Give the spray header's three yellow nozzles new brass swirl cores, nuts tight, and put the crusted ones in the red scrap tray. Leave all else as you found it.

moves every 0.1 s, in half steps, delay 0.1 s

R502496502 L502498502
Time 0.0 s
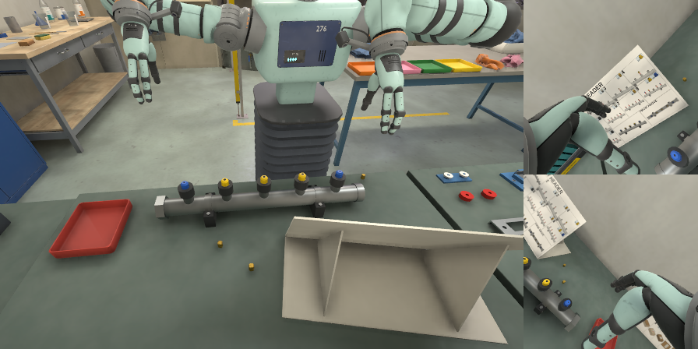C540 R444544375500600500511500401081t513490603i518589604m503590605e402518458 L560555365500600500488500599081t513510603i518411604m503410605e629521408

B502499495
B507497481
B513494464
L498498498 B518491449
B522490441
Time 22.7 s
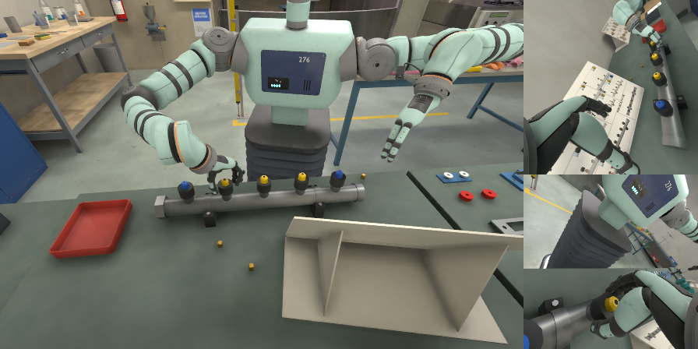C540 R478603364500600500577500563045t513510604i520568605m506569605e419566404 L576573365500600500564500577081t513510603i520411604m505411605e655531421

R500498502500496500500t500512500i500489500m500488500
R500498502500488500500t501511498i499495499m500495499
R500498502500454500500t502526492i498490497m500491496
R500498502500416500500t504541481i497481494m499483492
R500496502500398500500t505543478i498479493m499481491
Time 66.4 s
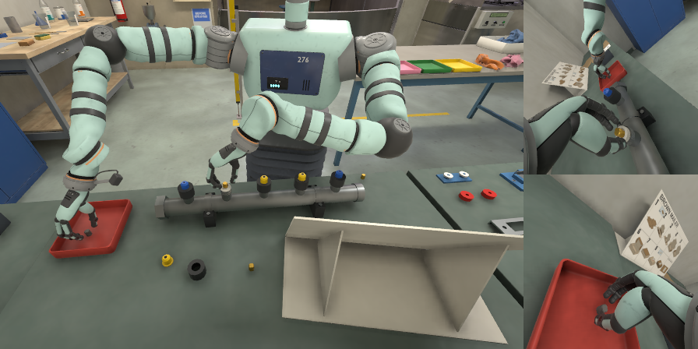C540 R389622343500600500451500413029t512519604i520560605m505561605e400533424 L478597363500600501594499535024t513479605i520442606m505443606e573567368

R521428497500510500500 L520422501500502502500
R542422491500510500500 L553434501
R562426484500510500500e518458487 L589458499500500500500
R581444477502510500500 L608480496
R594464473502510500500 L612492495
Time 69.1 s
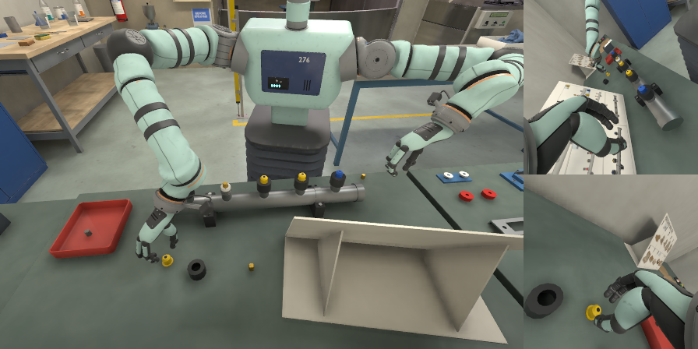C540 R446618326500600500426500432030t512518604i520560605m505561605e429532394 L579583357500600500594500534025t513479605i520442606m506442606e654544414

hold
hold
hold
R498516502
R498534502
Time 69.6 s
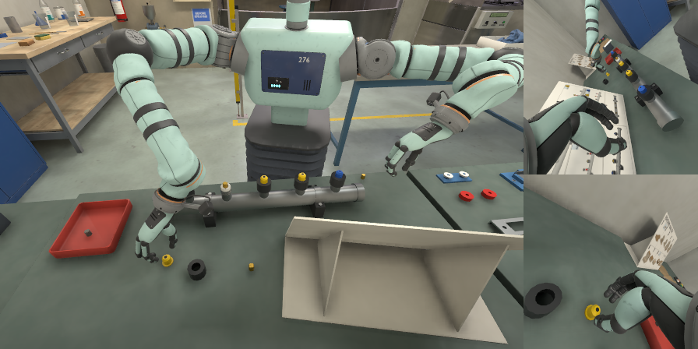C540 R445619326500600500426500432030t512518604i520560605m505561605e429533394 L579583357500600500594500534025t513479605i520442606m506442606e654544414

R498534502
R498526502
R497514504
hold
hold
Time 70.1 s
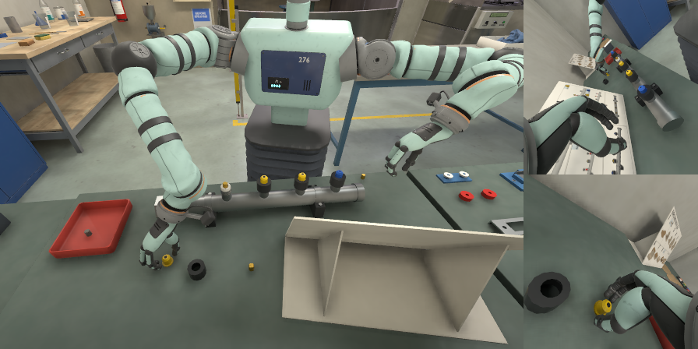C540 R445626326500600500426500432030t512518604i520560605m505561605e430538393 L579583357500600500594500534025t513479605i520442606m506442606e654544414

hold
Rt500503500i500497500m500497500
R500498500t500509500i500492500m500492500
Rt501505500i500495500m500495500
R500496502t501506499m500498499
R500496502500498500500t500501500i500498500m500498500
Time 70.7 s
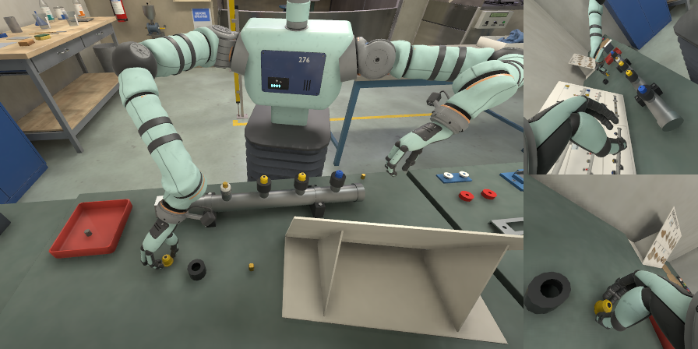C540 R445626326500600500426500432018t513524605i520555605m505555605e430538393 L579583357500600500594500534025t513479605i520442606m506442606e654544414

R498496502t500503500i500495500m500495500
Rm500496500
Rt500504500i500496500m500495500
R500496502500498500500t500504499i500499499m500499499
Rt501508498i499498499m500498499
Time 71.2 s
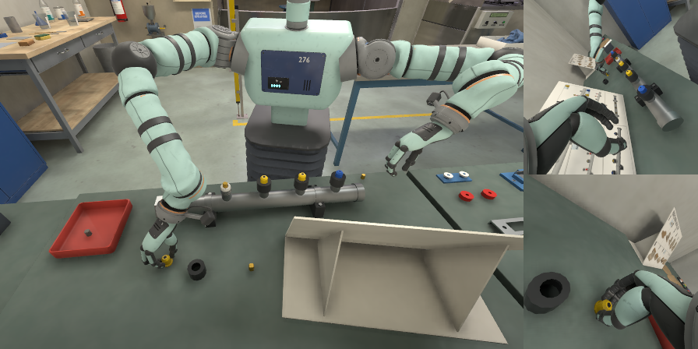C540 R445626326500600500427500432014t513525605i520552606m506552606e430537393 L579583357500600500594500534025t513479605i520442606m506442606e654544414

Rt501510497i499497498m500497498
Ri499496499
Rt501509497i499494498m499495498
R499494504
R499480504
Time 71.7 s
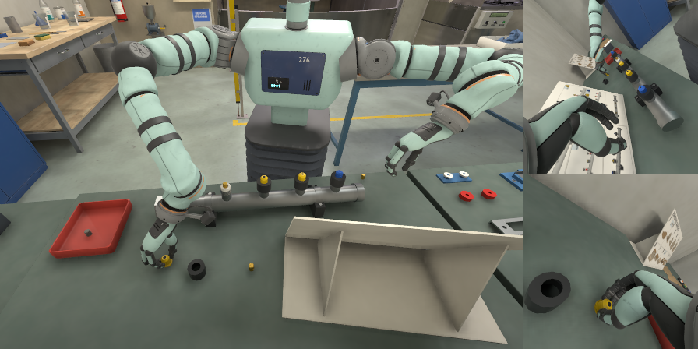C540 R445626326500600500427500431012t513527604i520552605m505552605e430537393 L579583357500600500594500534025t513479605i520442606m506442606e654544414

R498460502500504500500
R499430504
R499406504
R501396508
R506394511
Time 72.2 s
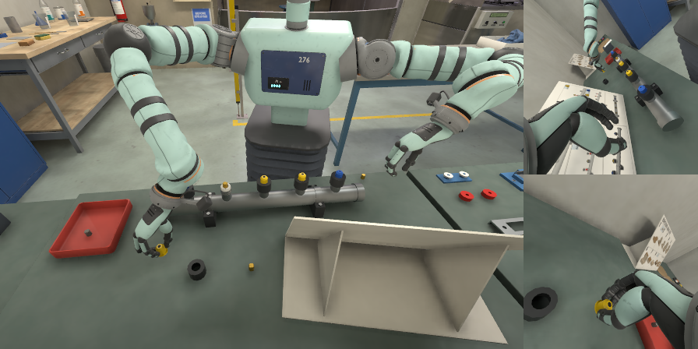C540 R445609326500600500426500432012t513527604i520552605m505551605e428524397 L579583357500600500594500534025t513479605i520442606m506442606e654544414

R516400523
R530410538
R546428554
R555448568
R562468575
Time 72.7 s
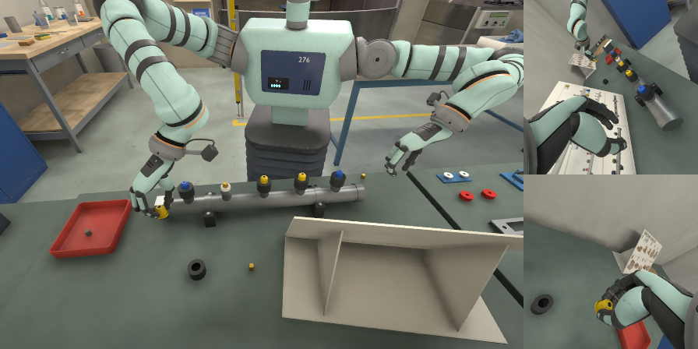C540 R453587335500600500426500432012t513527604i520552605m505551605e427508404 L579583357500600500594500534025t513479605i520442606m506442606e654544414

R566484580t500509498i499495499
R566494580
R566500580
R562510577
R553522568
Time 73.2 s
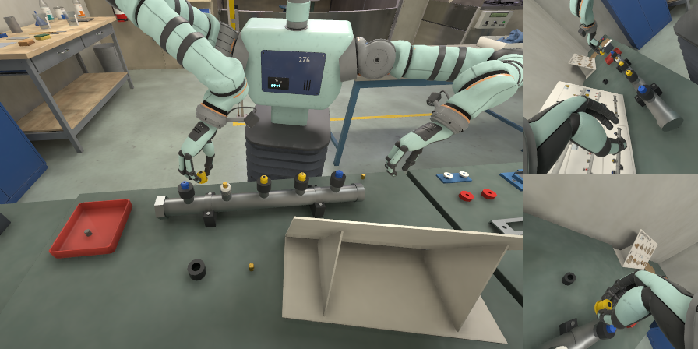C540 R471584356499600499426499432012t513527604i520552605m505551605e434502404 L579583357500600500594500534025t513479605i520442606m506442606e654544414

R535528542
R515530519
R503520509500502498500
hold
hold
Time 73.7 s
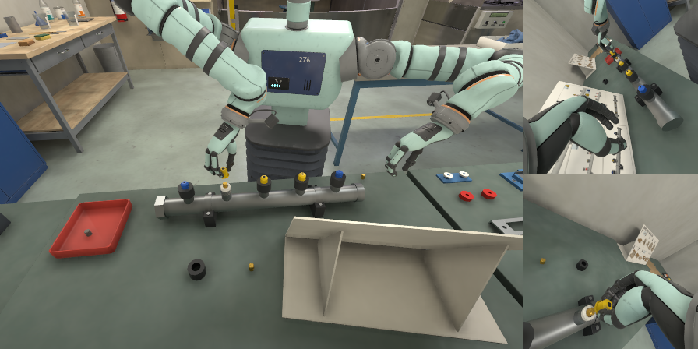C540 R478591364500600500426500433012t513527604i520552605m505551605e438505400 L579583357500600500594500534025t513479605i520442606m506442606e654544414

hold
hold
hold
hold
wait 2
R498514500
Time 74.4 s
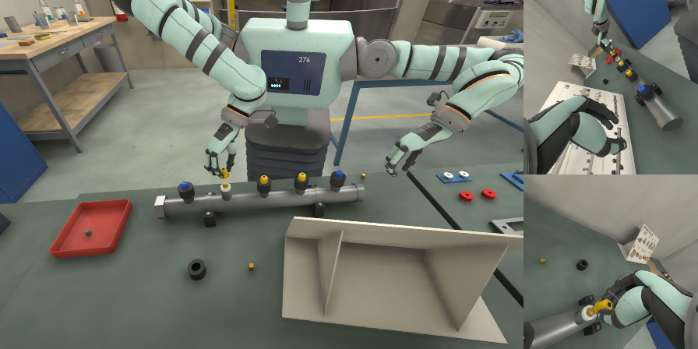C540 R478591364500600500426500433012t513527604i520552605m505551605e438505400 L579583357500600500594500534025t513479605i520442606m506442606e654544414

R496530499
R496528499
R498514500
R497508504
R499506504
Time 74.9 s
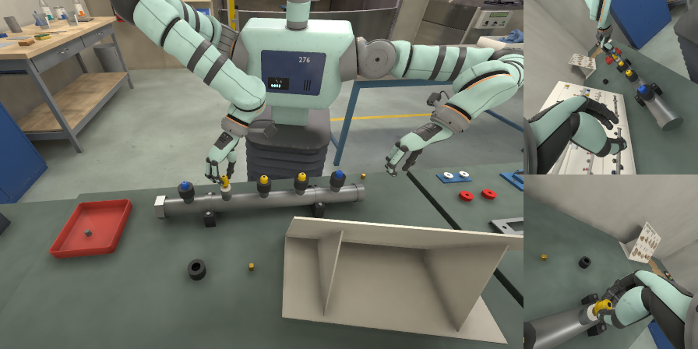C540 R478597363500600500426500433012t513527604i520552605m505551605e438508398 L579583357500600500594500534025t513479605i520442606m506442606e654544414

R499504504
Rt499510497m501496499
R498498502
hold
hold
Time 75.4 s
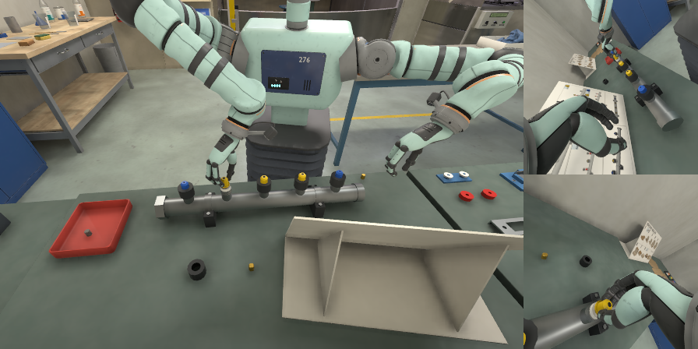C540 R478598363500600500426500433012t511527604i520551605m506552606e438509397 L579583357500600500594500534025t513479605i520442606m506442606e654544414

R500504502
R500510502t502509497
hold
hold
hold
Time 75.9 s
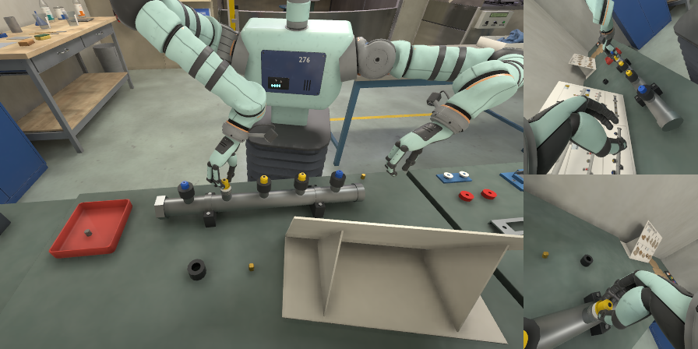C540 R478599363500600500426500433012t511527604i520551605m506552606e439510396 L579583357500600500594500534025t513479605i520442606m506442606e654544414

hold
hold
R496500501
hold
hold
Rt503510497
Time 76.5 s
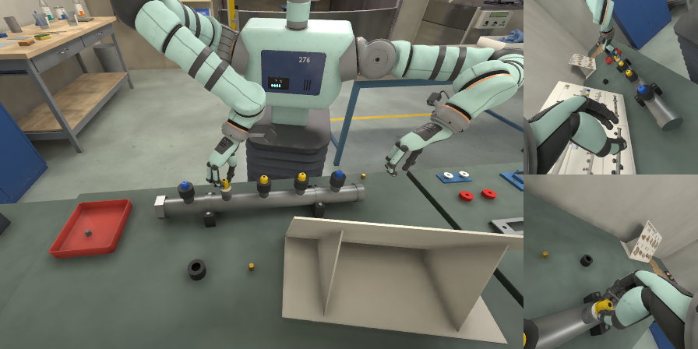C540 R477599363500600500426500433012t512527604i520551605m506552605e439510397 L579583357500600500594500534025t513479605i520442606m506442606e654544414

hold
Rt502507498i500497499m499497498
Rt500502500i500499500m500499500
R498500502500498500500t499500500i500501500m500501500
Rt499499500i500502500m501502500
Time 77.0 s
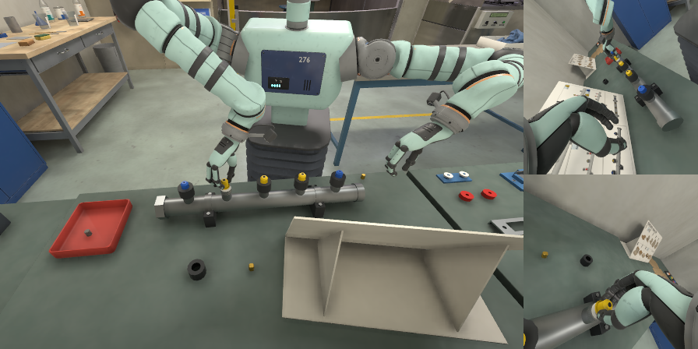C540 R477600363500600500426500433014t512525604i520552606m506552605e439510397 L579583357500600500594500534025t513479605i520442606m506442606e654544414

R499498504t499498500i500502500m500502500
Rt500498500i500503500m500503500
R498496502500498500500t500494500i500506500m500506500
Rt500489500i500511500m500511500
R500496502t501485500i500515500m500515500
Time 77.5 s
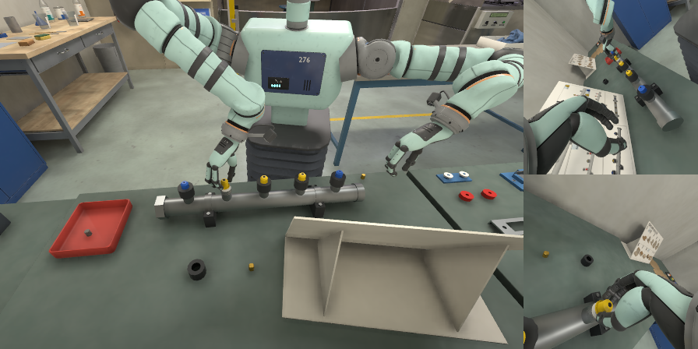C540 R477599363500600500427500432026t512520605i520558605m506559605e438510397 L579583357500600500594500534025t513479605i520442606m506442606e654544414

R499486504t501489500
R498472502500502500500
R498448498
R496430489500502500500
R486438461t500499500
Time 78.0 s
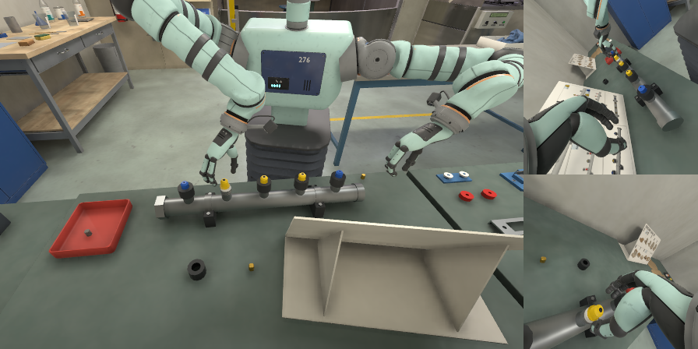C540 R477589362500600500426500433048t513509605i520570605m506570605e437504401 L579583357500600500594500534025t513479605i520442606m506442606e654544414

R477458429
R471478410
R470494404
R470506404
R471516406
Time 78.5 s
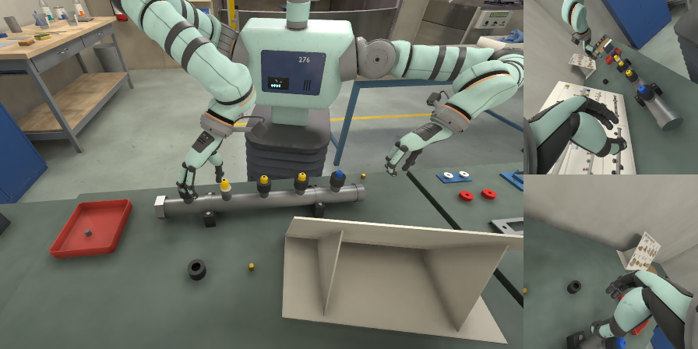C540 R470585338500600502426501433049t513508605i520570605m506571605e438507399 L579583357500600500594500534025t513479605i520442606m506442606e654544414

R473534416
R477556429
R482578448
R487592467
R492594485
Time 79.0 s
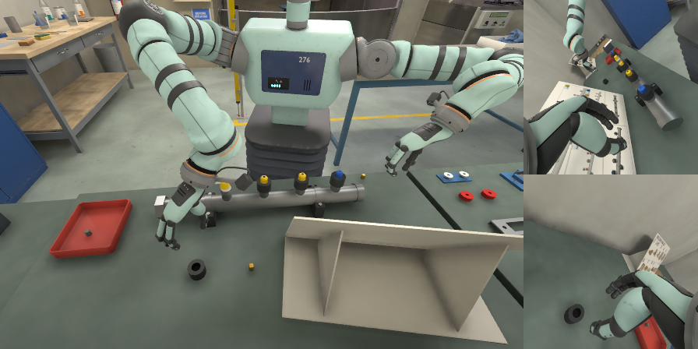C540 R465602320500600502426501433049t513508605i520570605m506571605e442523390 L579583357500600500594500534025t513479605i520442606m506442606e654544414

R497590495
R500568502
R499544504
R499520504
R499506504
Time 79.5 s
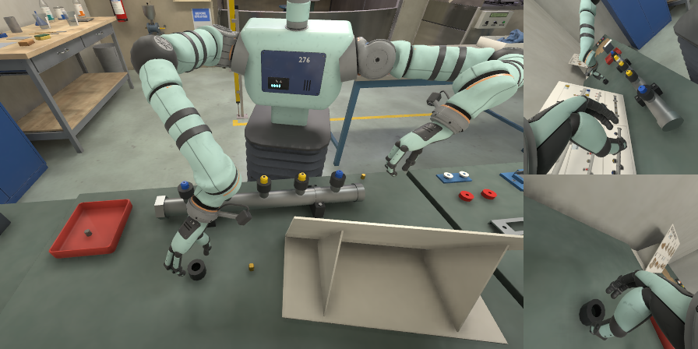C540 R465618319500600501426500433049t513508605i520570605m506571605e444534387 L579583357500600500594500534025t513479605i520442606m506442606e654544414

hold
hold
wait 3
R500516502
R500534502
R500534502
